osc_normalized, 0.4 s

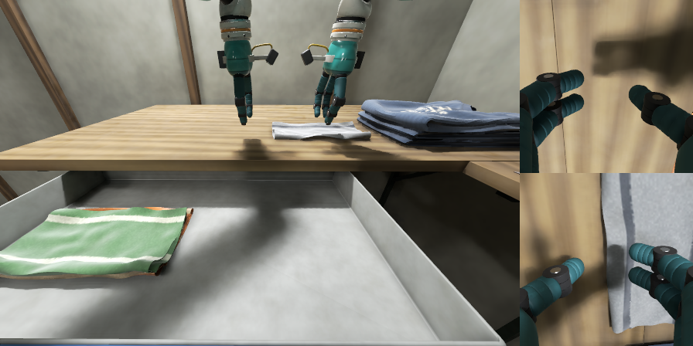R 643 -166 890, 8 5 -100, 100 0 8, 38, tips 0 -28 145, 12 27 146, -12 27 146. L 639 38 890, 9 -5 -99, -100 0 -9, 38, tips 0 28 145, 12 -27 147, -12 -27 146. Base. Head 0 30. Camera 192 0 980, 87 0 -50, 0 -100 0

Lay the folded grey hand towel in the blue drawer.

[0.000, 0.000, 0.000, 0.000, 0.000, 0.000, 0.39, 0.000, 0.000, 0.000, 0.000, 0.000, 0.000, 0.000, 0.000, 0.000, 0.000, 0.000, 0.000, 0.000, 0.000, 0.000, 0.39, 0.000, 0.000, 0.000, 0.000, 0.000, 0.000, 0.000, 0.000, 0.000, -0.006, -0.366, -0.003, 0.000, 0.000]
